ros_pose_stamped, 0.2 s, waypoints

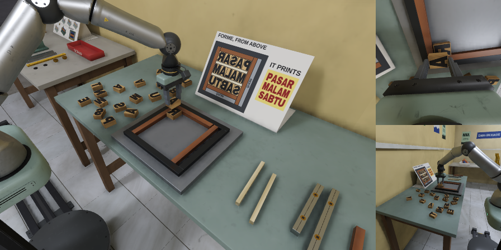R 614 -190 89, 0 0 -100, -100 5 0, 49. Base. Camera 113 -730 587, 55 51 -66, 67 -74 -1
pose: {position: {x: 0.6136, y: -0.1897, z: 0.0893}, orientation: {x: -0.688, y: 0.726, z: 0.000, w: 0.002}}
gripper: {position: 0.0487}
base: {forward: 0.0000, left: 0.0000, turn_left: 0.000}

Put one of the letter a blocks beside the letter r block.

pose: {position: {x: 0.6048, y: -0.2280, z: 0.0861}, orientation: {x: -0.672, y: 0.740, z: -0.001, w: 0.001}}
gripper: {position: 0.0376}
base: {forward: 0.0000, left: -0.0008, turn_left: 0.000}
